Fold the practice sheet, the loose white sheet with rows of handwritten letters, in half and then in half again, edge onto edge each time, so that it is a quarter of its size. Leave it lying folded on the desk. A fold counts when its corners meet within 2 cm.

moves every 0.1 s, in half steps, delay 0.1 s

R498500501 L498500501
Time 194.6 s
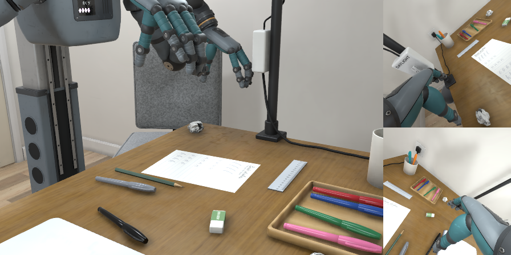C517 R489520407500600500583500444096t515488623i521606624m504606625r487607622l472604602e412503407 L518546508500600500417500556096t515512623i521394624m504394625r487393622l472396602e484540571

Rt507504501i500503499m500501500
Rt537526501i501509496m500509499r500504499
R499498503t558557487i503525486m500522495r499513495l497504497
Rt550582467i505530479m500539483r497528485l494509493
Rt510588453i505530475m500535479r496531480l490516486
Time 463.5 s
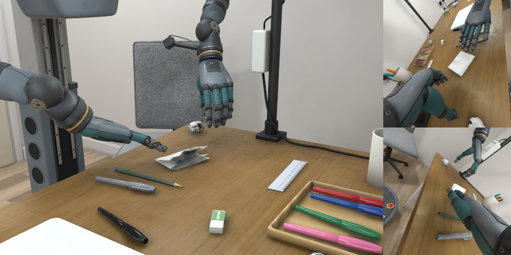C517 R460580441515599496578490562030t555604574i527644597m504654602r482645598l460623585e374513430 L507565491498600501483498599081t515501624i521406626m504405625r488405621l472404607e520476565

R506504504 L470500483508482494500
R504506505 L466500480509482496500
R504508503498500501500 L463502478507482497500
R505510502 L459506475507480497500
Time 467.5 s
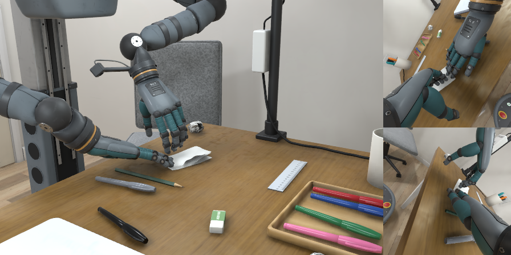C517 R464590442518598496578488562034t555604574i526648591m503658596r482646597l460623585e378519434 L478573473505598517445489583081t515501624i521406626m504405625r488405621l472404607e511501527

R496516500493500510500
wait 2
L501506502
R494516501 L501510502
L500512504
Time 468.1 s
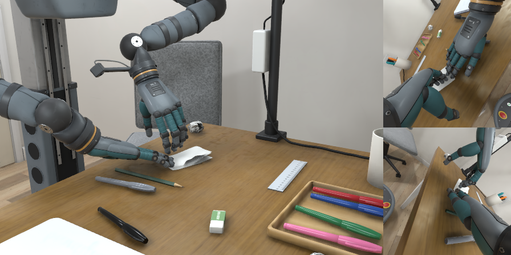C517 R464590442518598496578488562034t555604574i526648591m504658595r482646597l460623585e378519434 L479574473505598517445489583081t515501624i521406626m504405625r488405621l472404607e511501528

R494518501 L502514504
L502514504e496500497
L500512504
L500508504
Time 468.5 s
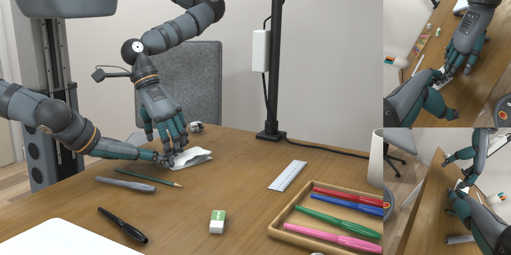C517 R464590442519598497578487562035t555604574i526648590m504659595r482646596l460623585e379519434 L479576473505598517445489583081t515501624i521406626m504405625r488405621l472404607e510502528

R494518501 Li501500500
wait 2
Li502500500
L500508504
R494518501 L500510504
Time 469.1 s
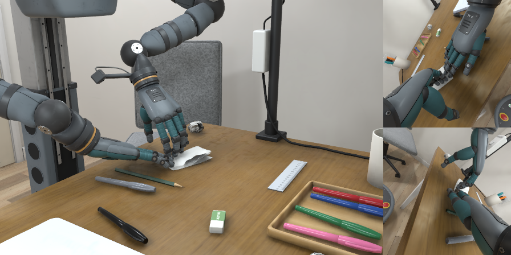C517 R464591442519598497578487562035t555604574i526649590m503659595r482646596l460623585e379519434 L479577473505599515445490583081t515501624i520406626m504405625r488405621l472404607e510502528

L500512504i502499500
hold
L499512507
Li503498500
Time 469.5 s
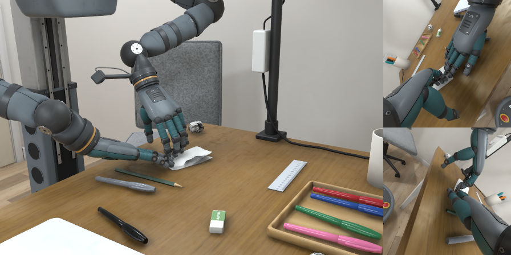C517 R464591442519598497578487562035t555604574i526649590m503659595r482646596l460623585e379519434 L479577473506599515445491583080t515501624i520407625m504405625r488405621l472404607e510502528

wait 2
L501512506i503498500
L503512507
L507512510
L510512511
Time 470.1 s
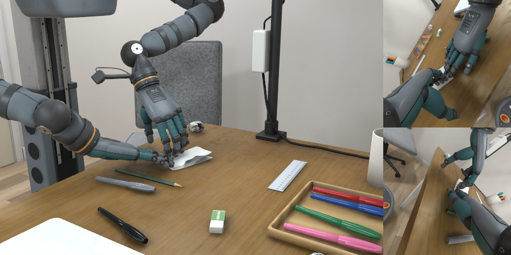C517 R464591442519598497578487562035t555604574i526649590m503659594r482647596l460623585e379519434 L479577473506599514445491583081t515501624i521406625m504405625r488405621l472404607e510502528

R496518500 L510512513i502498500
L513514514i501498500
L516514515i500498500
L517514517i498498500
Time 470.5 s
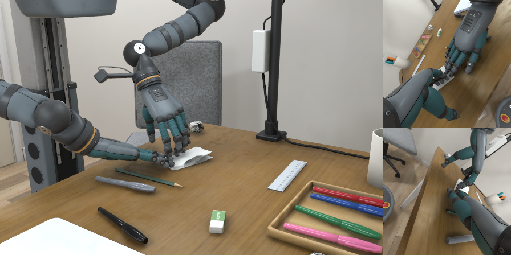C517 R464591442519598497578487562035t555604574i526649590m503659594r482647596l460623585e379519434 L480577474505599514446491583081t515501624i525406625m504405625r488405621l472404607e511502530

R494520501 L517514517m501501500
R494520501 L518514516i495499500
L519514517i494500500
L521514517i493501500m500501500
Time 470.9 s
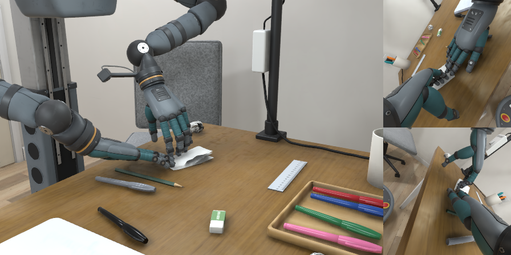C517 R464591442519598496578487561036t555604574i526649589m503660594r482647595l460623585e379519434 L481577475505599513446491584082t515501624i526404625m504405625r488405621l472404607e512501532

L522516518i492502500
R490520498 L523516520i491503500
R490520498 L525516521m499501500
L522514518i492505500
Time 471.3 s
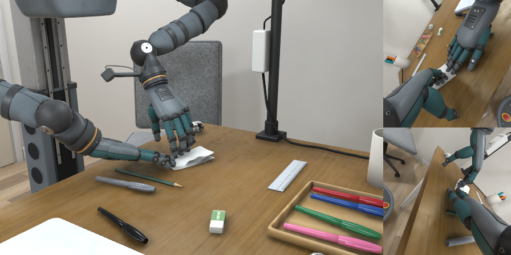C517 R464591442519598496578487561036t555604574i526650588m503660593r482648594l460623585e379519434 L483577476505599513447491584082t515501624i522402625m505406625r488405621l472404607e513500534

L520514519
L523516520i494506501
R490520498 L524516522
L521516521i497506501m498499500
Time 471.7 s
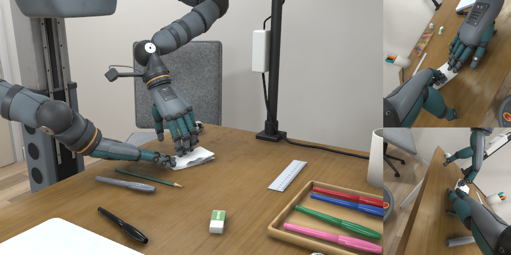C517 R464591442519598496578487561036t555604574i526650588m503660593r482648594l460623585e379520435 L485577477505599513447491584081t515501624i519403625m505406625r488405621l472404607e514500535

L520516519
L517516518i497507501
Li497507501
hold
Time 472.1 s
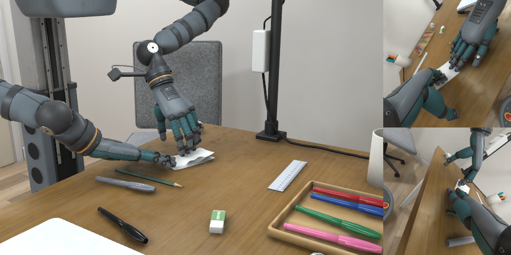C517 R464591442519598496578487561036t555604574i526650588m503660593r482648594l460623585e379520435 L486577478505599513447492585081t515501624i520404625m503406625r488405621l472404607e514499537

Li497508501
Lm500499501
L517518518
L521518521i497508501
L522516523i496509501m500499500
R489522496 L523518525m500499500
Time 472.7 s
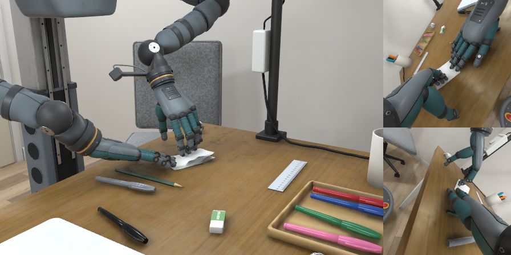C517 R464591443519598496578487561036t555604574i526650588m503660592r482648594l460623585e379520435 L487577478505599512447492585081t515501624i522404625m504406626r488405621l472404607e514499538

L524518524
L523518525
L522518523
L522518523i494509501
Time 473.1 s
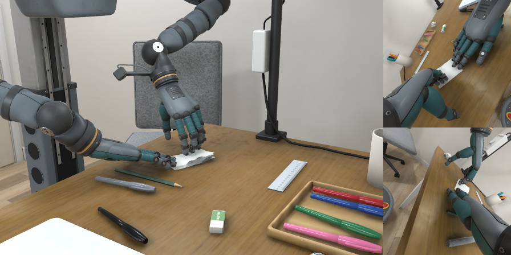C517 R464591443519598496578487561037t555604574i526650588m503661592r482648594l460623585e379520435 L489577480505599512447492585081t515501624i522405625m504405626r488405621l472404607e515498540

L523518525i494510500
L523518525
L523518525
L520516524
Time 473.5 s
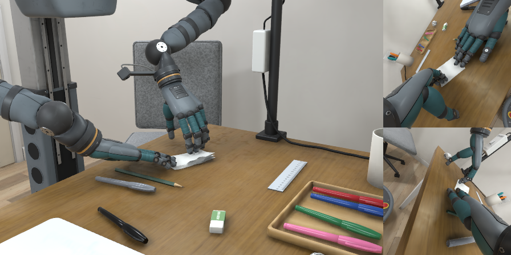C517 R464591442519598497578487561037t555604574i526650587m503661592r482648594l460623585e379520435 L491577481505599512447492585080t515501624i520407625m504405626r488405621l472404607e516497541

L520518524
L522518523m499500500
L523518525i496507501
L525518526i496506501
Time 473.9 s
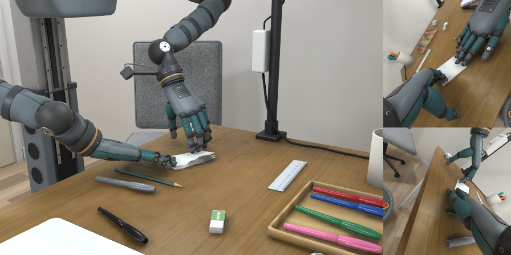C517 R465591443519598496578487561037t555604574i526650587m503661592r482648594l460623585e379520435 L493577482505599512448492585080t515501624i521407625m505405625r488405621l472404607e516497543

L525518526
L528518527m499501500
R487522495 L530518526i493507501
L530518526i492507501
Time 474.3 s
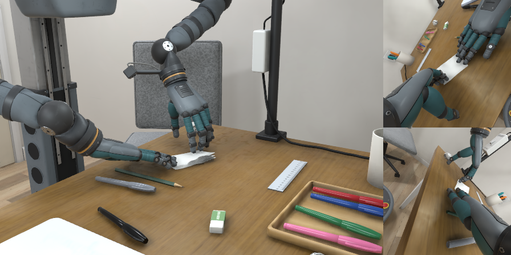C517 R465591443519598496578487561037t555604574i526651587m503661591r482648593l460623585e380520435 L495577483505599512448492585080t515501624i523407626m504405625r488405621l472404607e517496545

Li493506501
Li493505500
hold
Lm501500500
Li493504500
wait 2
L510512513
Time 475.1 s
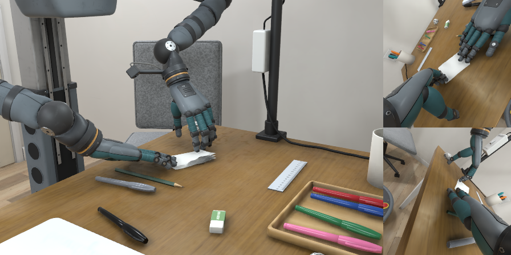C517 R465591443519598496578487561037t555604574i525651587m502661591r482649593l460623585e380520435 L495577484505599512448492585080t515501624i521407626m504406625r488405621l472404607e517495546

L506504508i493504500
L502496504
L498488501i497502499
L496482500i499500499
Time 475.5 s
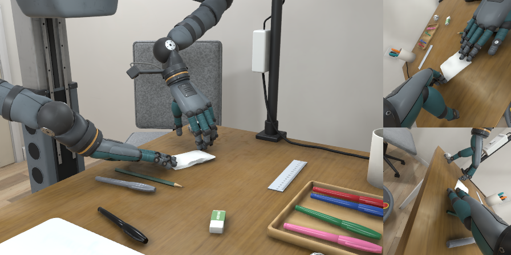C517 R465592443519598497578487561037t555604574i526651587m503661591r482649593l460623585e379520435 L496576485505599516445489583078t515501624i515410626m504406625r488405621l472404607e517495545

L498480505i502497499
L501480506i504495500
L503480505
L503480505i504497500
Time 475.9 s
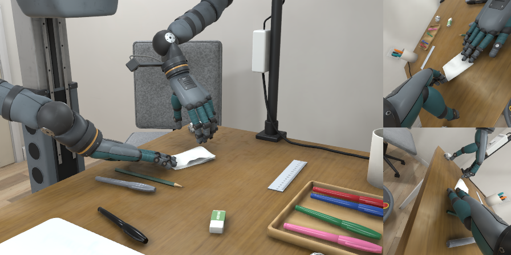C517 R465592443519598497578487561037t555604574i526651587m503661591r482649593l460623585e379520435 L496572486505599517445489583080t515501624i518407625m504405625r488405621l472404607e518493546

L503484505
L502490504i502500500
hold
hold
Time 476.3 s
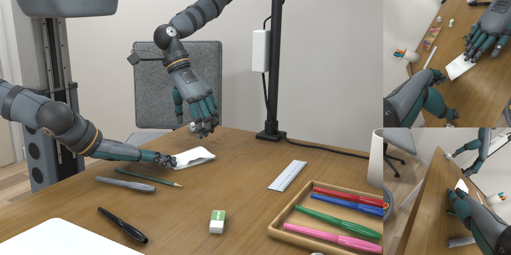C517 R465592443519598497578487561037t555604574i526651587m503661591r482649593l460623585e379520435 L497569486505598517445489583081t515501624i521406625m504406625r488405621l472404607e519491547

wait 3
L497502499
hold
L497500499
hold
hold
R495492503
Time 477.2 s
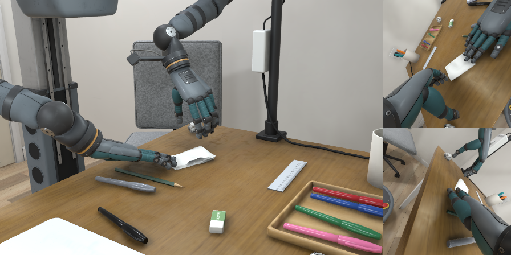C517 R465592443519598497578487561037t555604574i526651587m503661591r482649593l460623585e379520435 L496569486505598517445489583081t515501624i521406625m504406625r488405621l472404607e519491547

R503466505
R504466505
R502474504
R499478503
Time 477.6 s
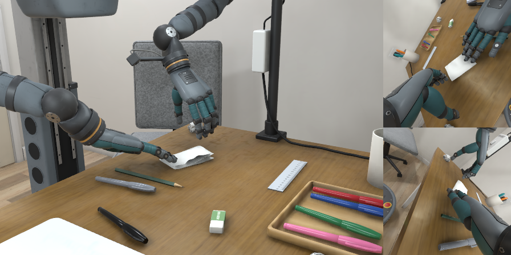C517 R465586443515599495578492562030t555604574i527644596m504654601r482645597l460623585e379518433 L496569486505598517445488583081t515501624i521406625m504406625r488405621l472404607e519491547

R499500503500500500500
hold
hold
hold
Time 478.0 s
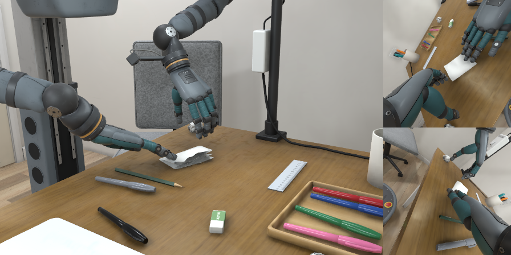C517 R465585443514599494578492562030t555604574i527644597m504654602r482645598l460623585e379518433 L496569486505598517445489583081t515501624i521406625m504406625r488405621l472404607e519491547

hold
R498490501
R496480500501500497500
R493476499503500496500
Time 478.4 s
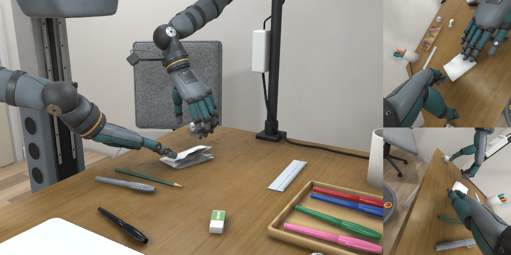C517 R465584443515599494578492562030t555604574i527644597m504654602r482645598l460623585e378518433 L496569486505598517445489583081t515501624i521406625m504406625r488405621l472404607e519491547

R492478497504500498500
R489486496504500498500
R486494493504498498500
R483500492504498498500
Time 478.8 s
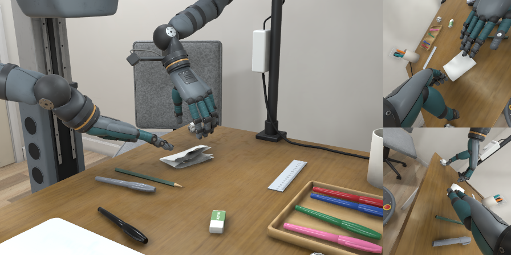C517 R463580442517599497578489562030t555604574i527644597m504654602r482645598l460623585e376515431 L496569486505598517445489583081t515501624i521406625m504406625r488405621l472404607e519491547

R480502490504500498500
R477502489504500498500
R481502487504500498500
R488502493
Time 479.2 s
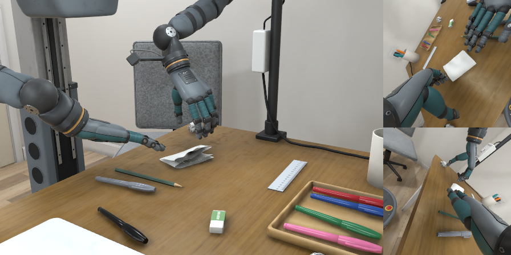C517 R459580440518598500577486562030t555604574i527644597m504654602r482645598l460623585e373512430 L496569486505598517445489583081t515501624i521406625m504406625r488405621l472404607e519491547

hold
hold
hold
R505498506498500501500 L493498499
R510498511 L487496495
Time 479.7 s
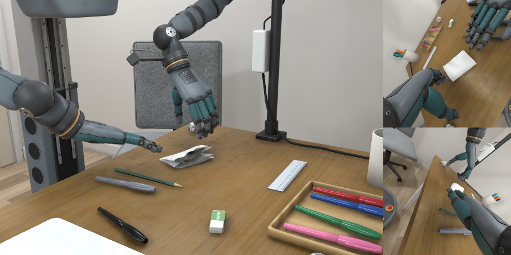C517 R458580439518598501577485562030t555604574i527644597m504654602r482645598l460623585e372511430 L496569486505598517445489583081t515501624i521406625m504406625r488405621l472404607e519491547

R510498513498500501500 L484498494500502500500
R509498514496500502500 L484498494
R510500513496500502500 L483498492
R510500513496500502500 L481500491
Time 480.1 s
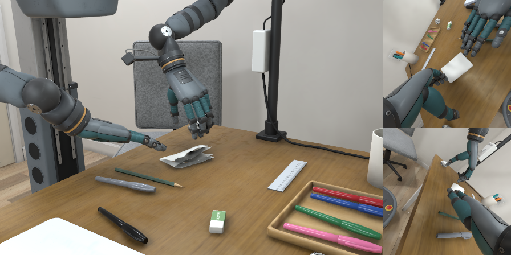C517 R460580441517599499577487562030t555604574i527644597m504654602r482645598l460623585e373513430 L493569484505598517445488583081t515501624i521406625m504406625r488405621l472404607e518492545

R511500510496502502500 L481500491500502500500
R511500510496502502500 L482500491
R511504510496500502500 L481500489
R511508510 L479500488
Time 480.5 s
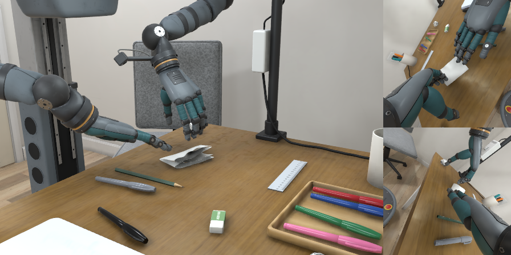C517 R463580443516599496578490562030t555604574i527644597m504654602r482645598l460623585e375515431 L490569482505598517446488584081t515501624i521406625m504406625r488405621l472404607e517494541

R510512507498500501500 L479502488
R509514505498500501500 L478504491
R506514504498500501500 L481506491
R504514503 L483506492e493506481
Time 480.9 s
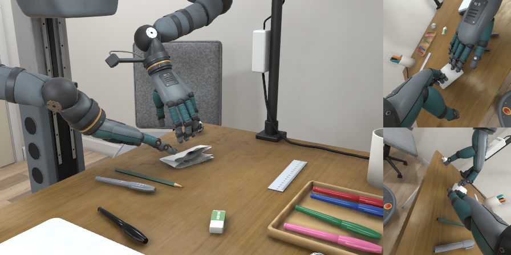C517 R465583444515599495578492562030t555604574i527644597m504654602r482645598l460623585e378518433 L486569479505598517446488584081t515501624i521406625m504406625r488405621l472404607e515497537

R503514501 L484508494
R500512500 L488510497
R500512500 L492512497
R501512502 L495514498
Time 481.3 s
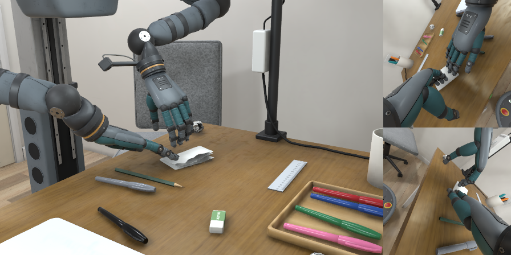C517 R466586444514599494578492562030t555604574i527644597m504654602r482645598l460623585e380519433 L482571477505598517446488584081t515501624i521406625m504406625r488405621l472404607e513499533

hold
L499502503
hold
hold
hold
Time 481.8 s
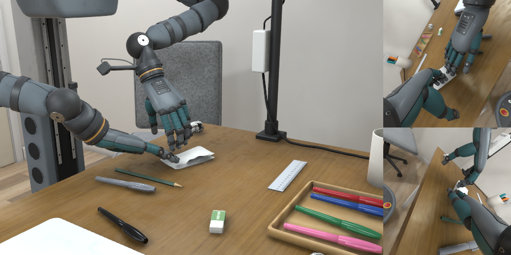C517 R466588444515599495578492562030t555604574i527644596m504654601r482645598l460623585e380520434 L481573477505598517446488584081t515501624i521406625m504406625r488405621l472404607e513500533

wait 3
R498504501
R498510501
R496512502
R496512502
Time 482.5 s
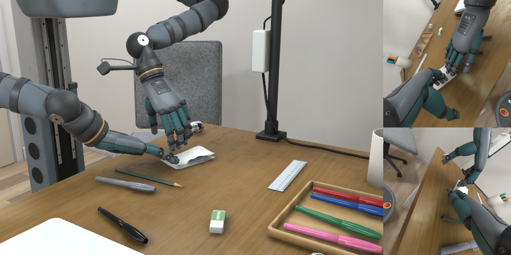C517 R466588444515599495578491562031t555604574i526645595m504655599r482645598l460623585e380520434 L481573477505598517446488584081t515501624i521406625m504406625r488405621l472404607e513500533

R496512502
R496512502
R496514502
R496514502
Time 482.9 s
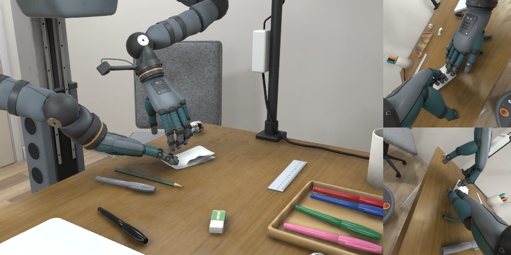C517 R466589444517598496578489562033t555604574i526646593m504657598r482645598l460623585e380520434 L481573477505598517446488584081t515501624i521406625m504406625r488405621l472404607e513500533

R496514500
R494514501
R494514501
R494516501 L501498502
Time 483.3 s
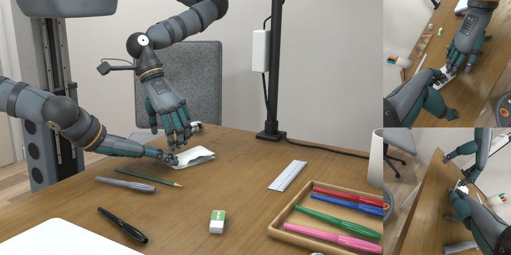C517 R466590444518598497578488562034t555604574i526647592m503658596r482645597l460623585e380520435 L481573477505598517446488584081t515501624i521406625m504406625r488405621l472404607e513500533

R494516501
R494516501
R494516501
R494518501
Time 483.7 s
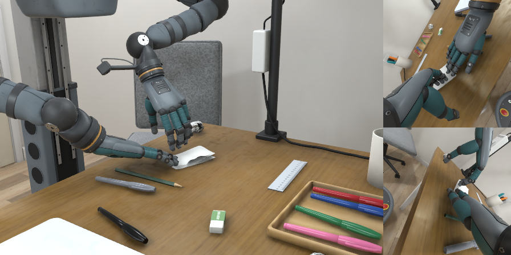C517 R466590444518598497578487562034t555604574i526648591m503658595r482646597l460623585e380520435 L481573477505598517446488584081t515501624i521406625m504406625r488405621l472404607e513500533

hold
hold
R494516501
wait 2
L499506503
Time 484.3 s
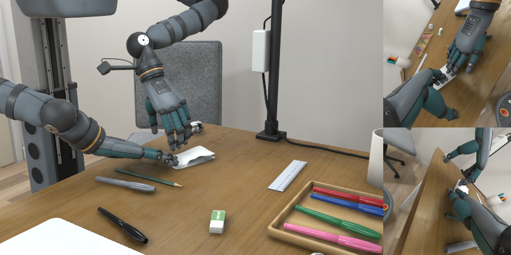C517 R466591444519598497578487562035t555604574i526648590m503659595r482646596l460623585e380520435 L481573477505598517446488584081t515501624i521406625m504406625r488405621l472404607e513500533

R494518501 L497512504
L497514504
L499514503
R494518501 L501512502
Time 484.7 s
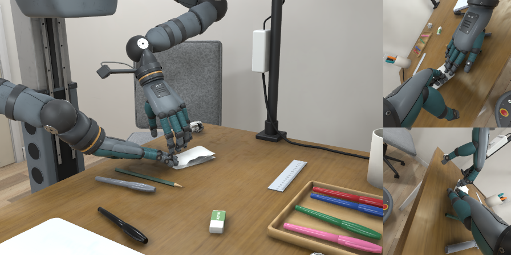C517 R466591444519598497578487562035t555604574i526649590m503659595r482646596l460623585e380520435 L481575477505598517446488584081t515501624i521406625m504406625r488405621l472404607e512501533

L499510503
L499506503
R494518501
R494520501
Li500499500
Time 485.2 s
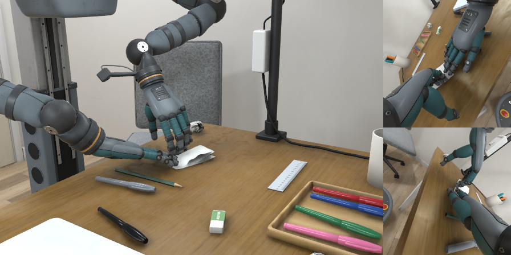C517 R466591444519598497578486561035t555604574i526649590m503659595r482647596l460623585e380520435 L481577477505599516446489584080t515501624i521407625m504406625r488405621l472404607e512502533

L500506504
L502514504i501498500
L502518504500498500500
R494520501
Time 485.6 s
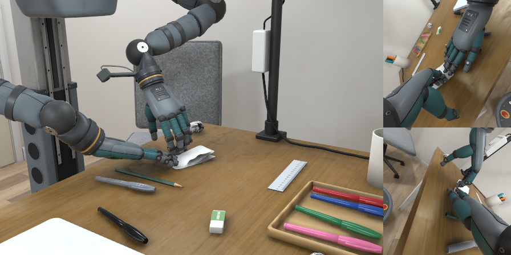C517 R466591444520598497578486561035t555604574i526649589m503659594r482647596l460623585e380520435 L481577477506599515446490584079t515501624i520408625m504406625r488405621l472404607e511503533

Li502496500
Li502495500m499499500
hold
Li503494500m499498500
L503516507
Li503494500
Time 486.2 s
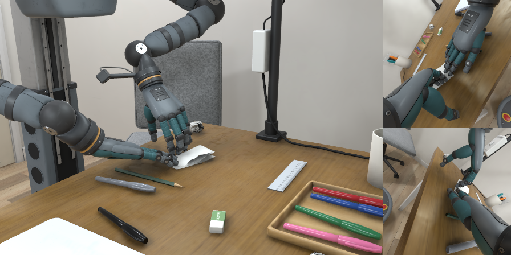C517 R466591444520598497578486561035t555604574i525649589m503659594r482647596l460623585e380520435 L481577477507599513445492583079t515501624i520408626m504406625r488405621l472404607e511503534

L503516505508500503500i503493500m500499500
R496522500
Li504493499m501500500
Li504492498m501501500
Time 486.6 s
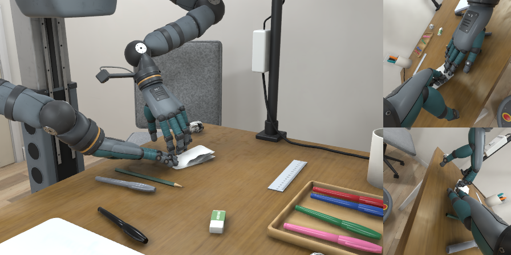C517 R466591444520598497578486561035t555604574i525649589m503659594r482647595l460623585e380520435 L481577477507599513445493583080t515501624i520408627m503405625r488405621l472404607e511503534

hold
L505516506i504492498
L508516507i504492498
L508516507
